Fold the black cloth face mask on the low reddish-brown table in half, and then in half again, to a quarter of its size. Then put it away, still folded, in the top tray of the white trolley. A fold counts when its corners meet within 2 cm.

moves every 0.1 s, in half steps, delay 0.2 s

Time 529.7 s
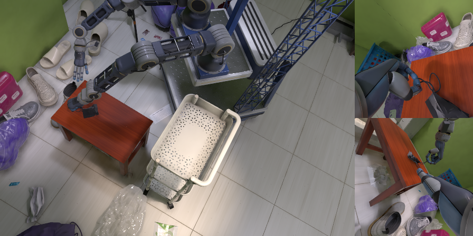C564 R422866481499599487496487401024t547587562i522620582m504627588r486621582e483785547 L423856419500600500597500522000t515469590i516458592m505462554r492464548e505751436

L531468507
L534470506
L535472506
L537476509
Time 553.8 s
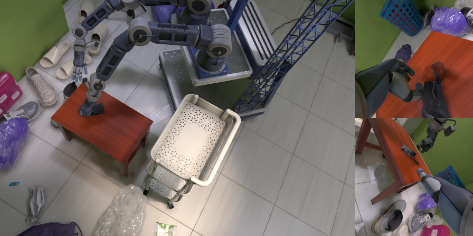C564 R421866482501599489492490401027t547587562i522622580m504631584r486619585e483784546 L438862417505599509549490586015t514480591i514441592m505463562r492466556e498757468

L500526498
Rr500499500 L499520496
Rr500502497 L500518498
L500512500
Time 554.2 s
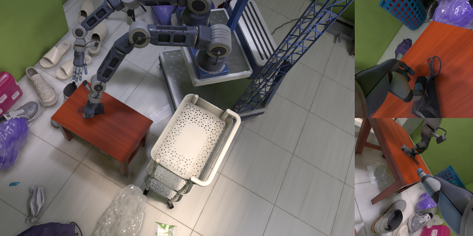C564 R421866482501599489492490401027t547587562i522622580m504631584r486619585e483784546 L439869417505599509546489588015t514480591i514441592m505463562r492466556e498763468

L500508500
hold
hold
L502500500
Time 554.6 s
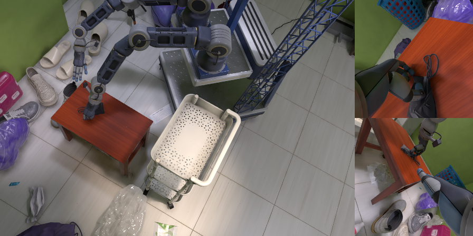C564 R421866482501599489492490401027t547587562i522622580m504631584r486619586e483784546 L439872417505599509546490588015t514480591i514441591m505463562r492466556e498766468

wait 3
Lt500495500i500504501
L503498503
L503498505i500505500
L502500507i501505500
L503500505t500499500i501505500
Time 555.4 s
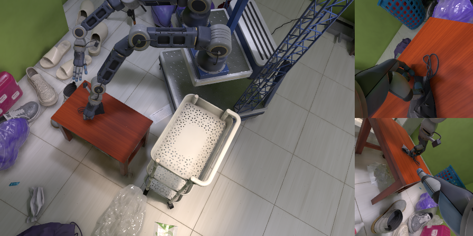C564 R421866482501599489492490401027t547587562i522622580m504631584r486619585e483784546 L439872417505599509546490588009t514476591i514444592m505463562r492466556e498765468

L503498505t500501500i501505500
L503498505t500504500i500505500
L503500505i500505500
L503500505i501505500
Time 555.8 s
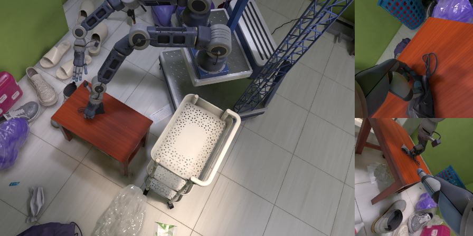C564 R421866482501599489492490401027t547587562i522622580m504631584r486619585e483784546 L439872418505599509546490588006t514475591i515450592m505463562r492466556e498765469

L505498505i501505500
Li501504500
Li500504499
L500500500i500504499
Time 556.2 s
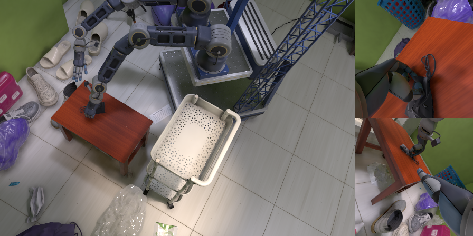C564 R421866482501599489492490401027t547587562i522622580m504631584r486619585e483784546 L440872419505599509546490588006t514478591i516456592m505463562r492466556e498765470

Rr500499500 L502502500t500497499i500502499r500500499
Rr500502497 L502502500t501494498i501503498m500500498r500500497
L502504500t501493499i501503498m500500497
Li500503498
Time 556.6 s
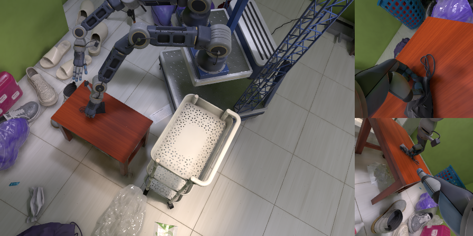C564 R421866482501599489492490401027t547587562i522622580m504631584r486618587e483784546 L440872419505599509546490588002t514477590i517460590m505463562r492466555e498765470

Lt500496499i500504498m500500497r500500498
Lt500496499r500500498
Lm500500497r500500498
Lt500496499i500505497r500500498
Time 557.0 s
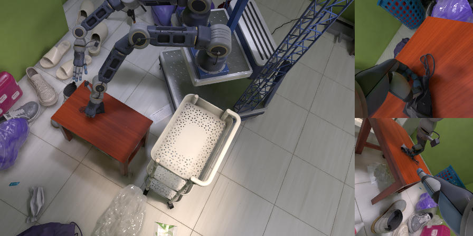C564 R421866482501599489492490401027t547587562i522622580m504631584r486619586e483784546 L440873419505599509546490588000t515473589i517461590m505463559r492466552e498765470

Lm500500497r500500498
Li500505497r500500498
L502502500m500500498r500499498
L500498500t500495499m500499498r500499498
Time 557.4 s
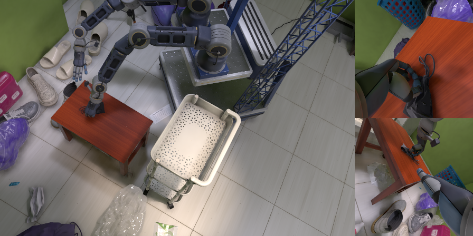C564 R421866482501599489492490401027t547587562i522622580m504631584r486619585e483784546 L440873419505599509546490588000t515472589i518461590m506463555r492466550e498765470

L502496500
L502496500r500499499
L500490500
L500484500
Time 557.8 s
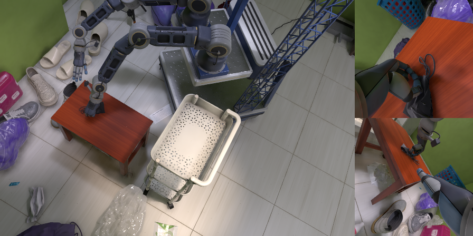C564 R421866482501599489492490401027t547587562i522622580m504631584r486619585e483784546 L440872419505599509546489588000t515472590i517461591m505462553r492465548e498765470

L502484500
L502488500
L500492500
hold
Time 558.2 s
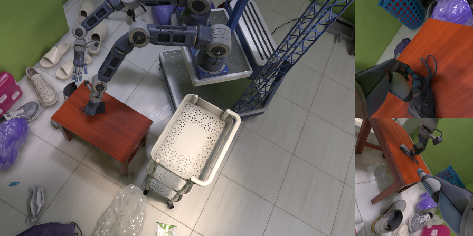C564 R421866482501599489492490401027t547587562i522622580m504631584r486619585e483784546 L440870419505599509546490588000t514472590i517461591m505462553r492464547e498762471

hold
hold
Rr500499500
Rr499502497
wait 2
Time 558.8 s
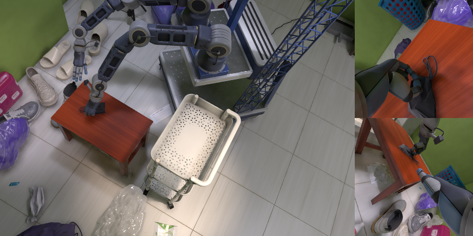C564 R421866482501599489492490401027t547587562i522622580m504631584r485618586e483784546 L440869419505599509546490588000t514472590i517461591m505462553r492464547e498762471

hold
Rr500503496
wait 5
L500500502
L500504502
hold
hold
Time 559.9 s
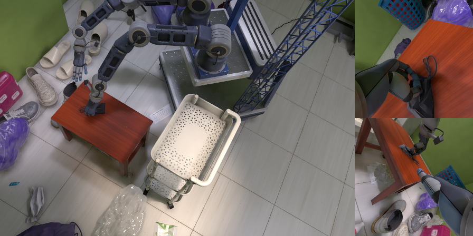C564 R421866482501599489492490401027t547587562i522622580m504631584r485619585e483784546 L440870419505599509546490588000t514472590i517461591m505462553r492464547e498763471

hold
Rr500499500
Rr500502497 Lt501496499i500503498m500500501
Lt501500500i499495500m500501504r500501504
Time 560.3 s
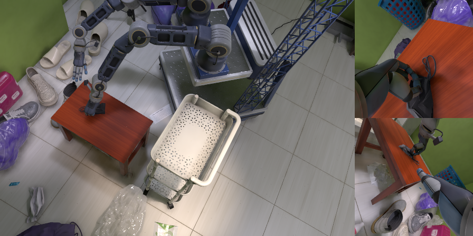C564 R421866482501599489492490401027t547587562i522622580m504631584r485619586e483784546 L440870419505599509546490588000t514472590i517461591m505462553r492464547e498763471

Lt500503501i498486501m500501507r500502507
Lt501505501i498485501m500499506r500500506
Lt500504501i498489501m500500505r500501504
Lt500502500r500501502
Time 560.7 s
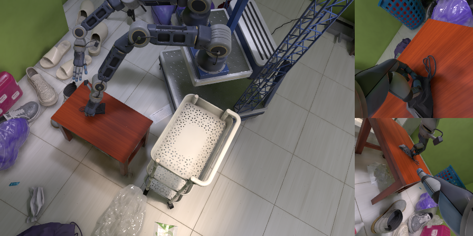C564 R421866482501599489492490401027t547587562i522622580m504631584r486619586e483784546 L440870419505599509546490588005t514474591i516449591m506463559r492466553e498763471

Lm500501502
Lr500500501
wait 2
L500494500500498500500
L500488500498496501500
L500480498497494503500
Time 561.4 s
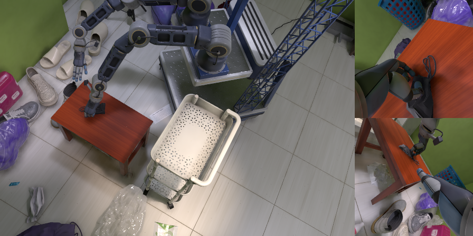C564 R421866482501599489492490401027t547587562i522622580m504631584r486619585e483784546 L440870419505599509545490588009t514476590i514445592m506464562r492466556e498763471

L500474498495494503500
L499472496493486502500
L499474494493472502500
L499476494493466502500
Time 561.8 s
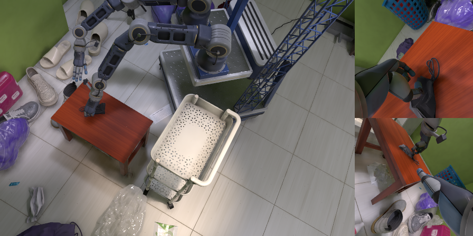C564 R421866482501599489492490401027t547587562i522622580m504631584r486619585e483784546 L440866419503600506541493591009t514476590i514445592m506464562r492466556e498761475

L499474494493464502500
L499478494494468501500
L499484496496476501500
L501490496498484501500
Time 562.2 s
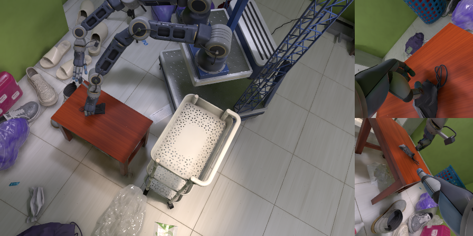C564 R421866482501599489492490401027t547587562i522622580m504631584r486619585e483784546 L439861417500600502517498599009t514476590i514445592m506464562r492466556e498765481

L500494498
Rr500499500
Rr500502497
Lt500501500i500499500
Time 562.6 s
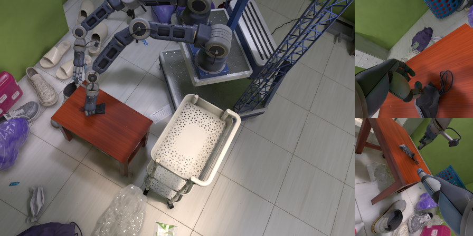C564 R421866482501599489492490401027t547587562i522622580m504631584r486619585e483784546 L439859417500600500507500600009t514476590i514445592m506464562r492466556e499766481

L503504503498498500500t499508501i499492499
L508516508498494500500t499508501
L511526515498492500500i499495500
L514534518496490499500t500502499
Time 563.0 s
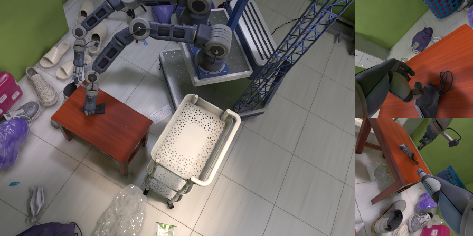C564 R421866482501599489492490401027t547587562i522622580m504631584r486619586e483784546 L439860417500600500506500600016t514480591i514440591m506464562r492466556e499768482

L511534515498490500500
L506528508
L504520501
L502518500
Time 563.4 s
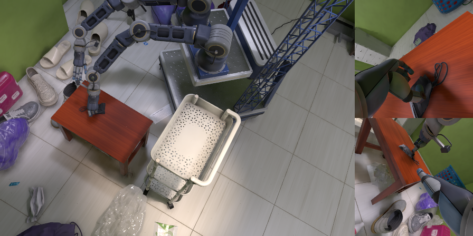C564 R421866482501599489492490401027t547587562i522622580m504631584r486619585e483784546 L441867420500600498499502600021t514484590i513437592m506464562r492466556e500775483

L502518500
L502514500
L500506500
hold
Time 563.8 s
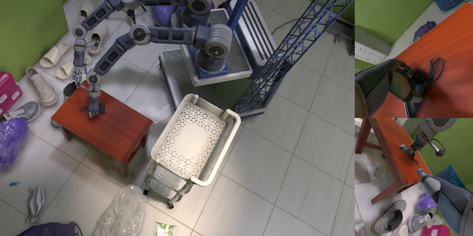C564 R421866482501599489492490401027t547587562i522622580m504631584r486619585e483784546 L442872420501600498499502600021t514484590i513437592m506464562r492466556e500778482

Lt500501501
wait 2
L502504499502500500500t501501502
L502506499510500502500
L504504501510500500500
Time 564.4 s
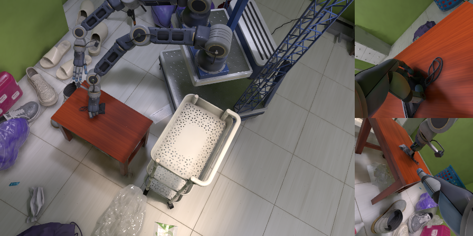C564 R421866482501599489492490401027t547587562i522622580m504631584r486619585e483784546 L441872420500600499499501600021t513484590i513437592m506464562r492466556e500778481

L504504501
hold
hold
Rr500499500 Lt501495501i500505501
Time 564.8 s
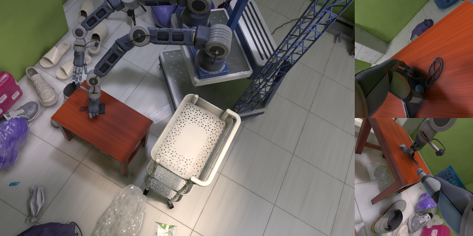C564 R421866482501599489492490401027t547587562i522622580m504631584r486619585e483784546 L442872420500600504499496600021t513484590i514438591m506464562r492466556e500776480

Rr500502497 L503504505t501495500i501505500
L502504507i501505500
Rr499504495 L502504509i501505500
L502504509i500505500
L502504507t501499501
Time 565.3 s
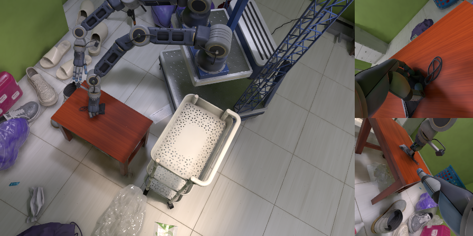C564 R421866482501599489492490401027t547587562i522622580m504631584r486619586e483784546 L441872421500600504499496600013t514479590i515443591m506464562r492466556e500776480

L502504507t501498501
L502504507t501498501
Lt500501501i500501500
Lt501498500i501505499m500500499r500500498
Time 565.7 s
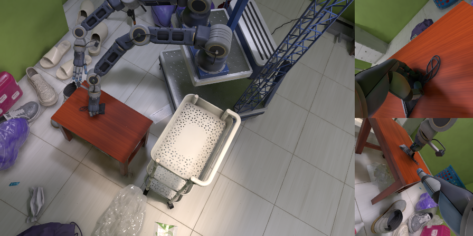C564 R421866482501599489492490401027t547587562i522622580m504631584r485619585e483784546 L442872422500600504499496600008t514475589i515446591m506464562r492466556e500776481

Lt501495499i501508498m500500497
Lt501494498i501508497r500500497
Lt501495499i501506498m500500497
Lt500498500i500502500m500500497r500500498
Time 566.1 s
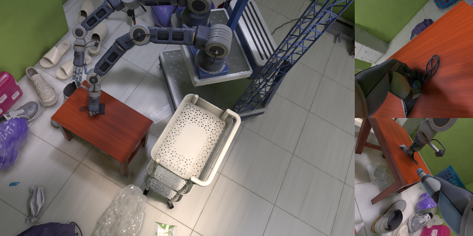C564 R421866482501599489492490401027t547587562i522622580m504631584r485619585e483784546 L441873423500600504499496600001t514472588i516453589m506464560r492466553e500777481

Lt501500502i500499502r500500498
Rr500499500 Lt500501502m500500497r500500498
Rr500502497 Lm500499498
Rr500503496 Li499500501m500499500r500499499
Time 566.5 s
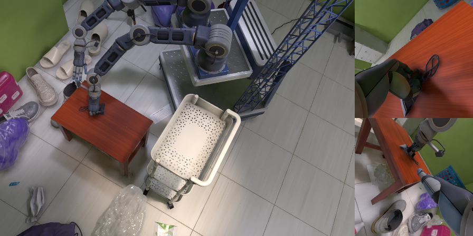C564 R421866482501599489492490401027t547587562i522622580m504631584r485619586e483784546 L441872423500600504499496600000t515470588i516454590m506464557r492466551e500777481

Lt500500501m500500502r500499501
L503504503t501497499i501503499
L503506505t501493498i501506497m499500500r500500499
L503506505t501492498i501507497m500500498
L502506507r500500498
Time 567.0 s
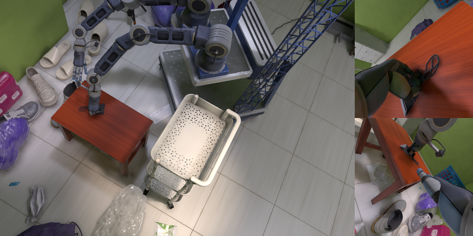C564 R421866482501599489492490401027t547587562i522622580m504631584r485619585e483784546 L441873423500600503499497600000t515469588i516456589m505463557r492465551e500777481

Lm500500498r500499498
Lt501494498i501507497m500500498
L503506503r500499498
Lm500499498
hold
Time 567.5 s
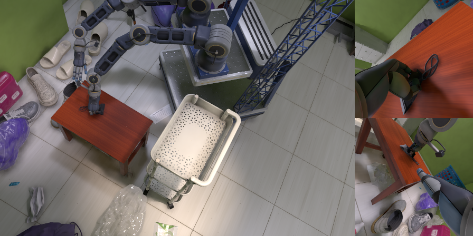C564 R421866482501599489492490401027t547587562i522622580m504631584r485619585e483784546 L441873423500600503499497600000t514467588i516455590m505463554r492464547e500777482

L503504503
hold
Rr500499500
Rr500502497
hold
L502498500500500500500
hold
L503496503t501493497i501508496
L503490503
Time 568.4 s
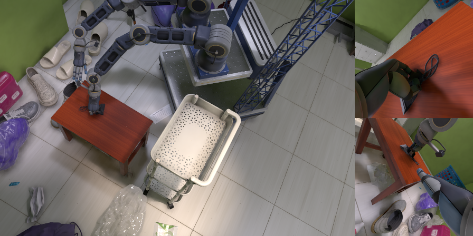C564 R421866482501599489492490401027t547587562i522622580m504631584r486619586e483784546 L441872423500600503499497600000t514468589i516456590m505462553r492464547e500776482

L501486502
L500482500t501492497
L500482500i498506497
L500484500
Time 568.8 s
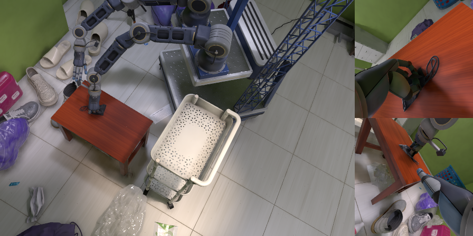C564 R421866482501599489492490401027t547587562i522622580m504631584r486619585e483784546 L442871424500600503499497600000t514467589i520458590m505462553r492464547e500774483

L502488500i499507496
Lt503492496i502509495
hold
Lt503491496
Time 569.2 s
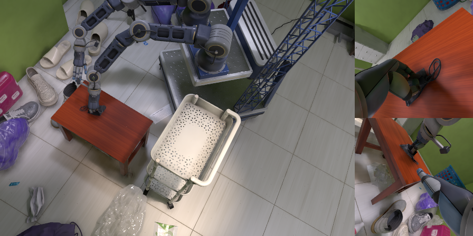C564 R421866482501599489492490401027t547587562i522622580m504631584r486619585e483784546 L442868424500600503499497600000t513467589i516457591m505462552r492464547e500772484

hold
L500498500
hold
hold
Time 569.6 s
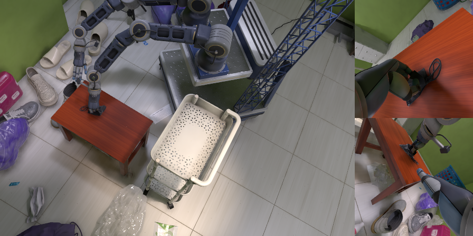C564 R421866482501599489492490401027t547587562i522622580m504631584r486619585e483784546 L442868424500600503499497600000t513468590i516457591m505462552r492464547e500772484

hold
hold
hold
Rr500499500
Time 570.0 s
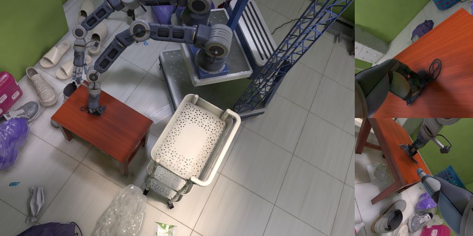C564 R421866482501599489492490401027t547587562i522622580m504631584r486619585e483784546 L442868424500600503499497600000t513468590i516457591m505462552r492464547e500772484

Rr500502497
hold
hold
hold
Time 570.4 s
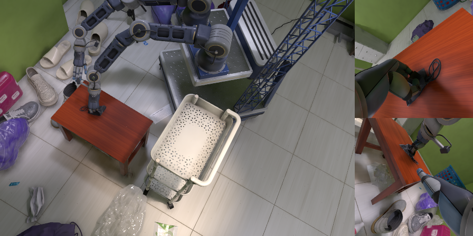C564 R421866482501599489492490401027t547587562i522622580m504631584r486618587e483784546 L442868424500600503499497600000t513468590i516457591m505462552r492464547e500772484

hold
hold
hold
L500502500502500500500
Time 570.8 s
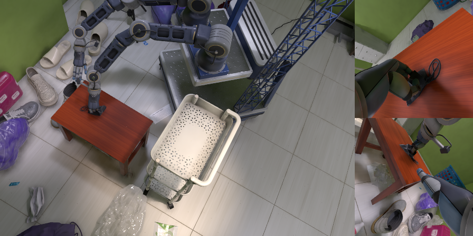C564 R421866482501599489492490401027t547587562i522622580m504631584r486619586e483784546 L442868424500600503499497600000t513468590i516457591m505462552r492464547e500772484

L498506500
L499510498
L499512498
L498510500
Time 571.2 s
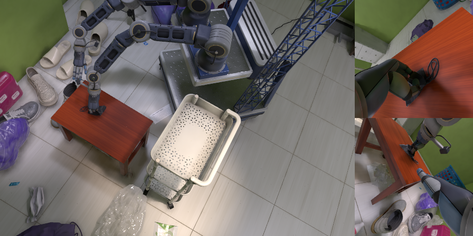C564 R421866482501599489492490401027t547587562i522622580m504631584r486619585e483784546 L441869424500600504499496600000t513468590i516457591m505462552r492464547e500773482

L498506500
hold
hold
hold
